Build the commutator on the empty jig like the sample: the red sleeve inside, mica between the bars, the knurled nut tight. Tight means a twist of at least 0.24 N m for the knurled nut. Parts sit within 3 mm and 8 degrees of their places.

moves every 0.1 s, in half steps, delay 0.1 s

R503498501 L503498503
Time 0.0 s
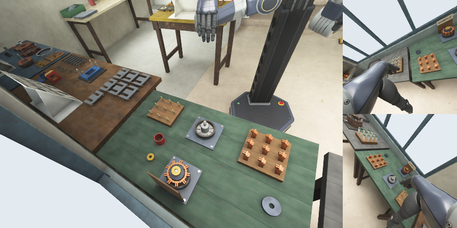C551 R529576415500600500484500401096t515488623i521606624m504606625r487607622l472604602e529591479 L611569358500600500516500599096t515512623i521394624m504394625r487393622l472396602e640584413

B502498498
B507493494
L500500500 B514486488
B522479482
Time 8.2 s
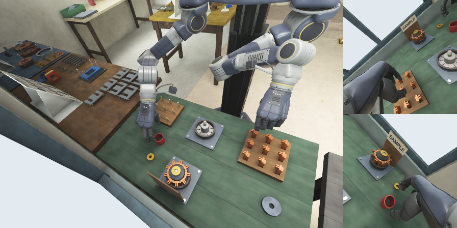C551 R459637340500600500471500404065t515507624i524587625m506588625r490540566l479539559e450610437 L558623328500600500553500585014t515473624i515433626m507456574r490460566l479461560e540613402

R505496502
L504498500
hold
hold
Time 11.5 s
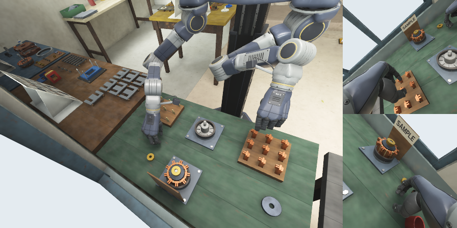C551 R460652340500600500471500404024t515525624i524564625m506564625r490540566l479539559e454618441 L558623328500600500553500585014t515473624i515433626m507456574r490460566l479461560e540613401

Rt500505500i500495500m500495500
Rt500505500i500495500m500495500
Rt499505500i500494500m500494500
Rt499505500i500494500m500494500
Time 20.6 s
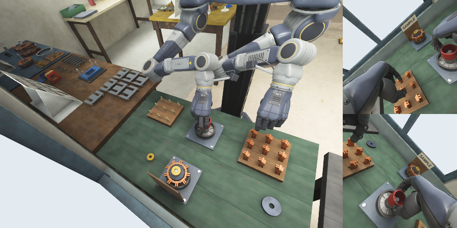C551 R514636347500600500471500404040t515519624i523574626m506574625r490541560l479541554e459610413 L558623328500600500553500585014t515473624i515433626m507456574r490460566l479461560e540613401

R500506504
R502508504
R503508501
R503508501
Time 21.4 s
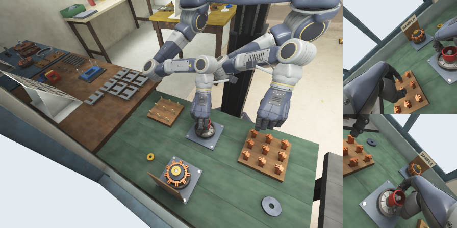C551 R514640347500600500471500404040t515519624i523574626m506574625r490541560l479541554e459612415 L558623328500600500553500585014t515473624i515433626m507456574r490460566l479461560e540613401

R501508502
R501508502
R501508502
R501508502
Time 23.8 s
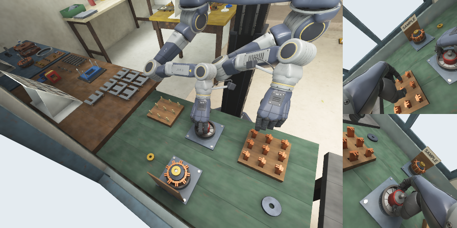C551 R513648347500600500471500404040t515520624i523574626m506574625r490541560l479541554e459615418 L558623328500600500553500585014t515473624i515433626m507456574r490460566l479461560e540613401

Rt500503500i500497499m500499500
Rt500501500i500499500
Rt500499500i500501500m500501500
Rt500498500i500503500m500503500
Rt500497500i500504500m500504500
Rt500496500i500505500m500505500
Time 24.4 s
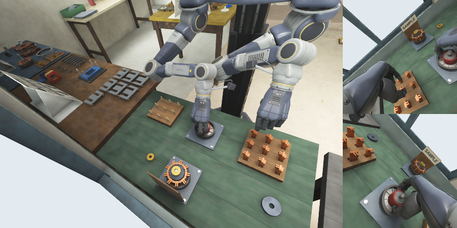C551 R513648347500600500471500404043t515518624i524576626m506576625r490541560l479541554e459615418 L558623328500600500553500585014t515473624i515433626m507456574r490460566l479461560e540613401

Ri500504500r500500502l500500502
Rr500500503l500498503
R503496501r500500503
R501482502l501498503
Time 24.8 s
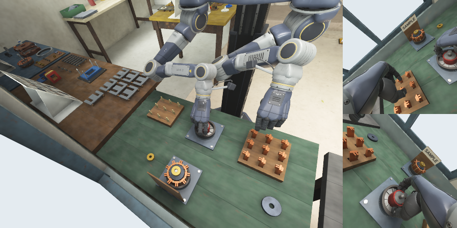C551 R513648347500600500471500404051t515514624i524581626m506580625r490541561l479540556e459615418 L558623328500600500553500585014t515473624i515433626m507456574r490460566l479461560e540613401

R501464502r500500502l500500502
R503446501l500500502
R501434502r500500502e493470475
R490434513500498500500
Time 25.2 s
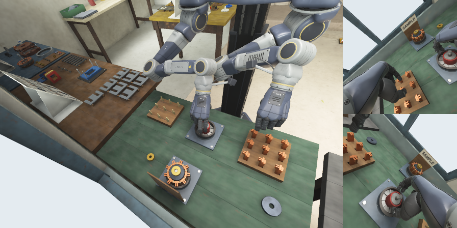C551 R513640347500600500470500404052t515514624i524581626m506580625r490541564l478539558e459613416 L558623328500600500553500585014t515473624i515433626m507456574r490460566l479461560e540613401

R479444526500496500500r500499501
R465466541500494500500r500499501
R454488550501494502500e469502570
R448498557500494500500
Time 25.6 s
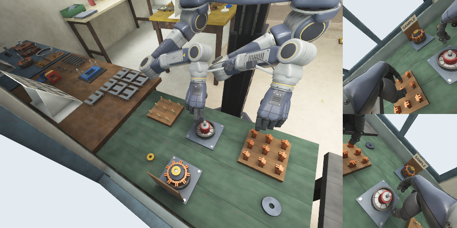C551 R508629353500600500473500404052t515514624i524581626m506580625r490540566l479539559e455608418 L558623328500600500553500585014t515473624i515433626m507456574r490460566l479461560e540613401

R449502559500492500500
R451502558500492500500e481512599
R451498558500492500500 Le493496499
R448498557501492502500
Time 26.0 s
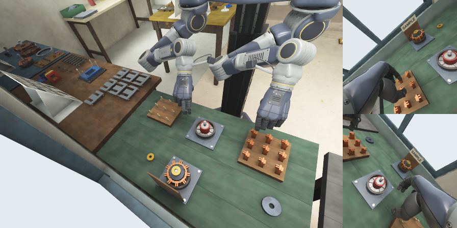C551 R497629365500600500478500402052t515514624i524581626m506580625r490540566l479539559e450611440 L558623328500600500553500585014t515473624i515433626m507456574r490460566l479461560e540613401

R448498557501492502500
R450498556502492499500
R451498558502494499500
R450500556500494500500e537502597
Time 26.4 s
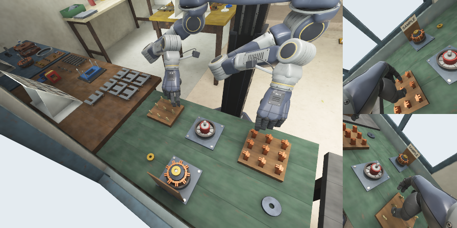C551 R485629378500600500485500401052t515514624i524581626m506580625r490540566l479539559e452613463 L558623328500600500553500585014t515473624i515433626m507456574r490460566l479461560e539612401

R452502555500492500500
R452500555501492502500
R449498554501492502500
R449500554500492500500
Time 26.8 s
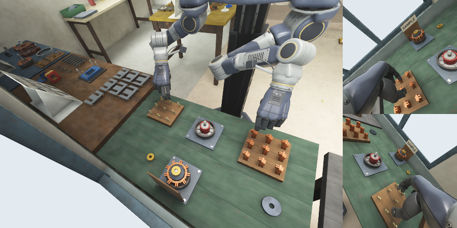C551 R473629390500600500490500400052t515514624i524581626m506580625r490540566l479539559e462614484 L558623328500600500553500585014t515473624i515433626m507456574r490460566l479461560e539612401

R453502553500494500500
R462500542502494499500
R474498531
R487500516501498502500e508492514
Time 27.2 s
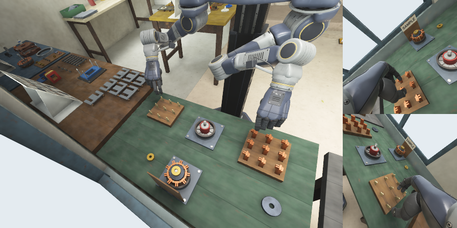C551 R463629401500600499495499400052t515514624i524581626m506580625r490540566l479539559e472615494 L558623328500600500553500585014t515473624i515433626m507456574r490460566l479461560e539612401

R498500505
hold
R503498501
hold
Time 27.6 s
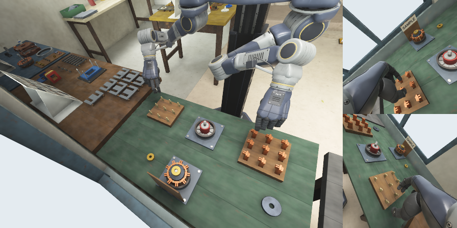C551 R461629403500600500496500400052t515514624i524581626m506580625r490540566l479539559e473614496 L558623328500600500553500585014t515473624i515433626m507456574r490460566l479461560e539612401

hold
hold
R504498500
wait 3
L497506493t500498500i500503499
L489512485t501491498i501510497m500500499r500500499l500500499
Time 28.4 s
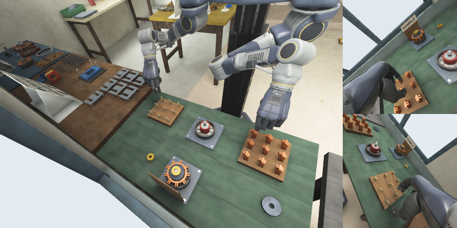C551 R461629403500600500496500400052t515514624i524581626m506581625r490540566l479539559e473614496 L558623328500600500553500585014t515473624i515433626m507456574r490460566l479461560e539612401

L483520475t500497499i500503499m499500500r500501500l501500500
L478526468t501492498i501508498m500500498r500500498l500500499
L477528466t501488496i502512496m500500497r500500497l501500497
L477528466t501486495i502514495m500500497
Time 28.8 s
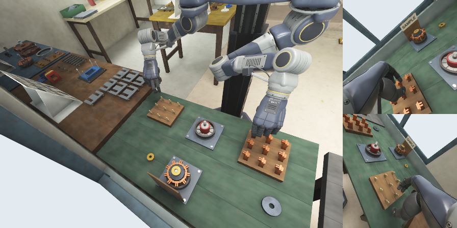C551 R461629403500600500496500400052t515514624i524581626m506580625r490540566l479539559e473614496 L554627323501600500553499585005t515467623i516440624m506456573r490460565l479461559e540613401

L477528466t499508503i498491503m500500503r500500502l500500502
L479528470m500500502r500500502l500500502e503504497
L483534477m500500502r500500502
L488540483m500500501r500500501l500500501
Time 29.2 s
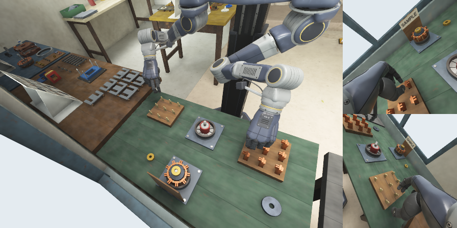C551 R461629403500600500496500400052t515514624i524581626m506580625r490540566l479539559e473614496 L548634316501600500553499585004t515467624i516439625m506456573r490460565l479461559e541615400

L496538491i500499500
L502530499
L503516501
hold
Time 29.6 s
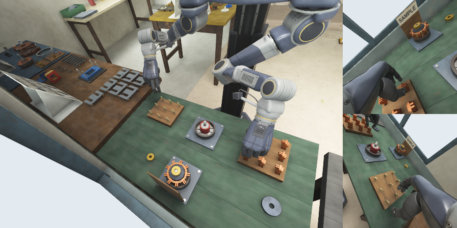C551 R461629403500600500496500400052t515514624i524581626m506580625r490540566l479539559e473614496 L547642313500600500553500585010t515471625i515436625m506456574r490460566l478461560e544619402

hold
L501500502
L500504500
L500508500
L500510500
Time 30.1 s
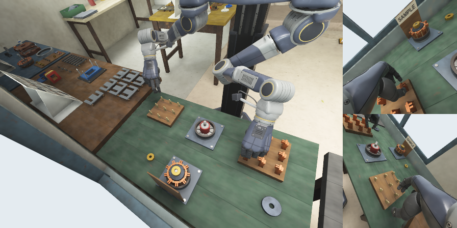C551 R461629403500600500496500400052t515514624i524581626m506581625r490540566l479539559e473614496 L546643313500600500553500585010t515471625i515436625m506456574r490460566l478461560e544619402

L500510500e500498504
L502510499
L503510501
L503508501
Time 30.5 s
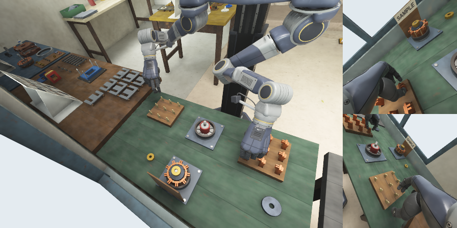C551 R461629403500600500496500400052t515514624i524581626m506580625r490540566l479539559e473614496 L546645313500600500553500585010t515471625i515436625m506456574r490460566l478461560e545620403

hold
hold
hold
Lt500494500i500504501
L501500502
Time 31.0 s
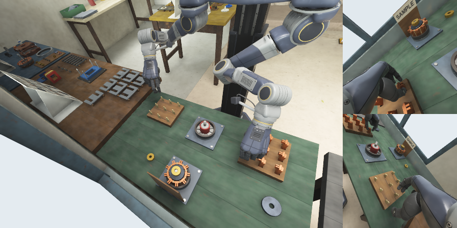C551 R461629403500600500496500400052t515514624i524581626m506580625r490540566l479539559e473614496 L546646313500600500553500585010t515471625i515436625m506456574r490460566l478461560e545620403

Lt500494500i500506500
Lt500497499i501505499
Lt501493498i502508498m500500499r500500499l501500499
Lt501490496i502511496m500500497r500500497l501500497
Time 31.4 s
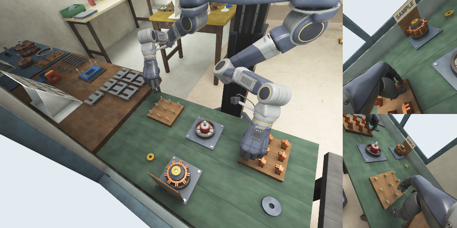C551 R461629403500600500496500400052t515514624i524581626m506580625r490540566l479539559e473614496 L546647313500600500553500585001t515465624i516442626m506456574r490460566l478461560e545620404

Lt501490497
Lm500500497r500500497l501500497
Lm500500497r500500497l501500497
Lt501490497m500500497r500500497
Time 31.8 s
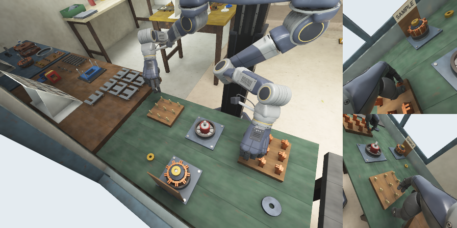C551 R461629403500600500496500400052t515514624i524581626m506580625r490540566l479539559e473614496 L546647313500600500553500585000t515464624i516444625m507456571r490460562l479461556e545620404

Lm500500497r500500497l500500498
L502494499m500500497r500499497l500500498
L502486499
L503486501m500500497r500499498l500499498
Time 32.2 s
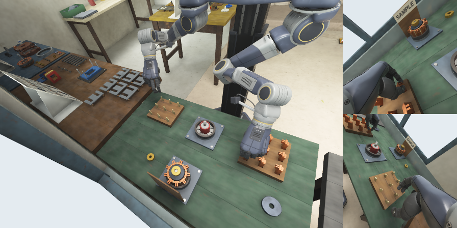C551 R461629403500600500496500400052t515514624i524581626m506580625r490540566l479539559e473614496 L546646313500600500553500585000t515464624i516444625m507456567r490460559l479461553e545620404

hold
L503496501
Lt502490497m500499498r499499499l500499499
hold
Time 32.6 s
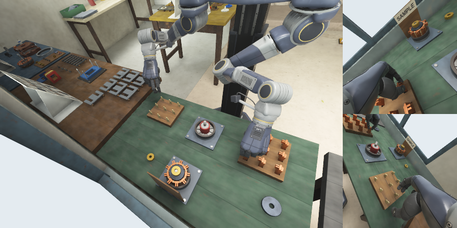C551 R461629403500600500496500400052t515514624i524581626m506580625r490540566l479539559e473614496 L546644313500600500553500585000t515464624i516444625m507456565r490459557l479460552e545619403

hold
L504498498r500498499l500499500
hold
hold
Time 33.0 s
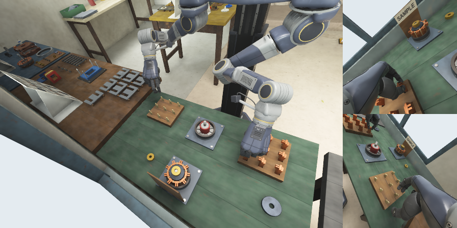C551 R461629403500600500496500400052t515514624i524581626m506580625r490540566l479539559e473614496 L546644313500600500553500585000t515464624i516444625m507455563r490457556l478458551e545619403

hold
L503498501
hold
hold
Le512516497
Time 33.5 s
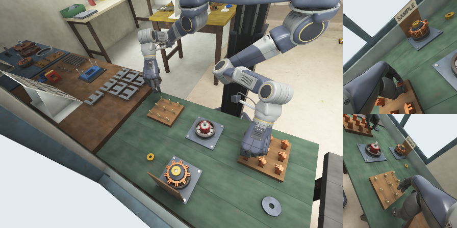C551 R461629403500600500496500400052t515514624i524581626m506580625r490540566l479539559e473614496 L546644313500600500553500585000t515464624i516444625m507455563r490457556l478458551e545619403

Le535544490
Le553560482
Le560560479
Le563554475
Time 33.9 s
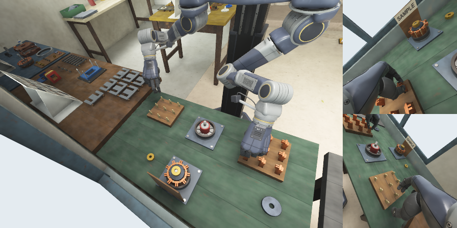C551 R461629403500600500496500400052t515514624i524581626m506580625r490540566l479539559e473614496 L546644313501600500553500585000t515464624i516444625m507455563r490457556l478458551e551627400

Le563548473
Le557540471
Le555534472
Le553528471
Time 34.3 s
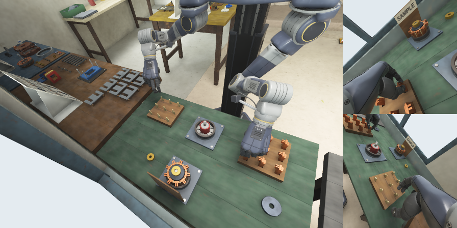C551 R461629403500600500496500400052t515514624i524581626m506580625r490540566l479539559e473614496 L546644313501600500553500585000t515464624i516444625m507455563r490457556l478458551e565638395

Le549522473
Le544518475
Le542514476
Le538512477
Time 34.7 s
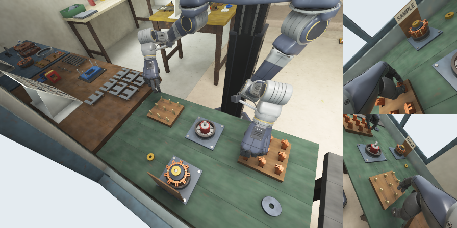C551 R461629403500600500496500400052t515514624i524581626m506580625r490540566l479539559e473614496 L546644313501600500553500585000t515464624i516444625m507455563r490457556l478458551e576644389

Le534510479
Le531508480
Le529506481
Le529504481
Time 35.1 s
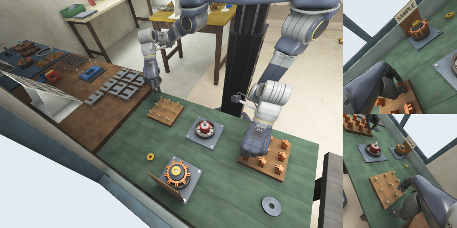C551 R461629403500600500496500400052t515514624i524581626m506580625r490540566l479539559e473614496 L546644313501600500553500585000t515464624i516444625m507455563r490457556l478458551e584646384

Le527502482
Le525502483
Le525502483
Le523502483
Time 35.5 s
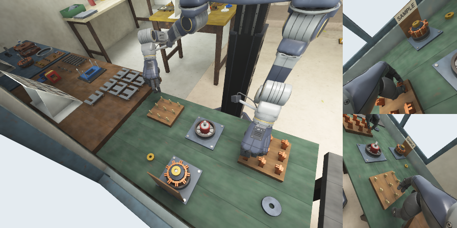C551 R461629403500600500496500400052t515514624i524581626m506580625r490540566l479539559e473614496 L546644313501600500553500585000t515464624i516444625m507455563r490457556l478458551e591647380

Le523500483
Le524500481
Le524498481
Le524498481
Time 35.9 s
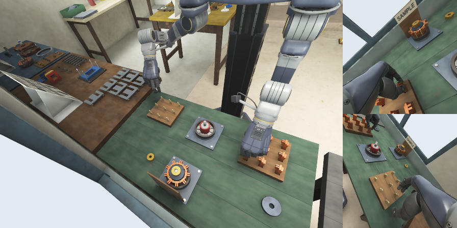C551 R461629403500600500496500400052t515514624i524581626m506580625r490540566l479539559e473614496 L546644313501600500553500585000t515464624i516444625m507455563r490457556l478458551e597647376

Le524496481
Le526496480
L503496501e526494478
L501486502
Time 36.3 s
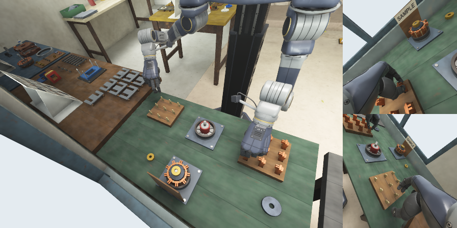C551 R461629403500600500496500400052t515514624i524581626m506580625r490540566l479539559e473614496 L546644313500600500553500585000t515464624i516444625m507455563r490457556l478458551e602646373

L501472502500504500500
L501462502500516500500e503486462
L503456501500528500500
L503458501500534500500
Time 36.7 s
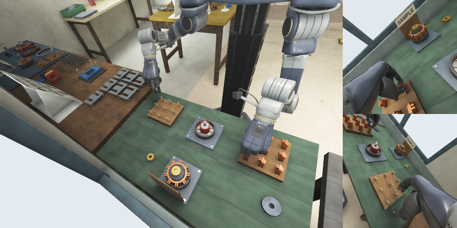C551 R461629403500600500496500400052t515514624i524581626m506581625r490540566l479539559e473614496 L546639313500600500558500582000t515464624i516444625m507455563r490457556l478458551e603644366

L502464504501536502500
L501472506501536502500
L498478510500536500500
L496484510500534500500
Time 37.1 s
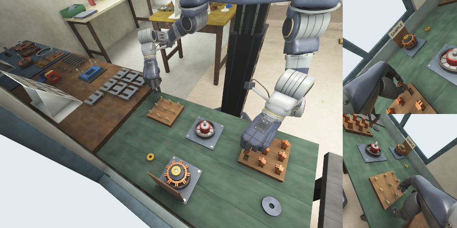C551 R461629403500600500496500400052t515514624i524581626m506580625r490540566l479539559e473614496 L546632314500600500577500563000t515464624i516444625m507455563r490457556l478458551e604640358

L493490514500534500500
L491494515500536500500
L492496517500536500500
L492496517501534502500
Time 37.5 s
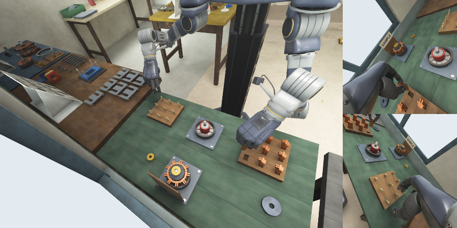C551 R461629403500600500496500400052t515514624i524581626m506581625r490540566l479539559e473614496 L544629316501600499592500540000t515464624i516444625m507455563r490457556l478458551e604638355

L493498518501534502500
L493500518500536500500
L492500517500536500500
L491500515500534500500e504490483
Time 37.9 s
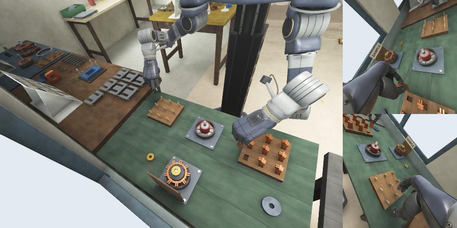C551 R461629403500600500496500400052t515514624i524581626m506580625r490540566l479539559e473614496 L541629320500600500599500514000t515464624i516444625m507455563r490457556l478458551e604637352

L492500517500534500500
L492498517501536502500e507486480
L491498519501536502500e513482475
L492498517500534500500e514480472
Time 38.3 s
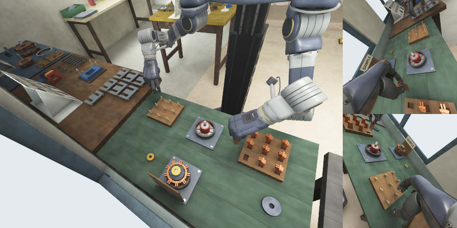C551 R461629403500600500496500400052t515514624i524581626m506580625r490540566l479539559e473614496 L539629324500600500599500486000t515464624i516444625m507455563r490457556l478458551e605634349

L489498515500534500500e512478471
L489498515501534502500e512476471
L492498517501536502500e510474472
L493498518498536501500e508472473
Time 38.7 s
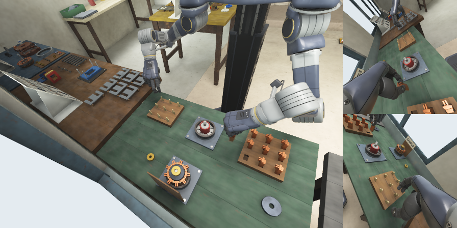C551 R461629403500600500496500400052t515514624i524581626m506580625r490540566l479539559e473614496 L536629327499600500592500460000t515464624i516444625m507455563r490457556l478458551e607629342

L493498518498534501500e505470472
L490498517501534502500e503468471
L489498515501536502500e498466470
L489498515500536500500e496464471
